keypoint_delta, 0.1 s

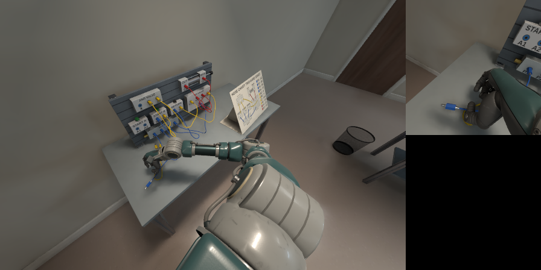R -261 619 321, -27 90 -34, -79 -1 62, 13, tips 17 27 106, 17 67 108, 6 44 74, -10 41 66, -21 39 60. Base. Head -51 48. Camera 1451, 0 74 67, 100 0 0

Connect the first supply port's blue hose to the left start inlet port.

R492522495512498496514499483t500499500i500500500m500500500r500500499l500500499 B500500500
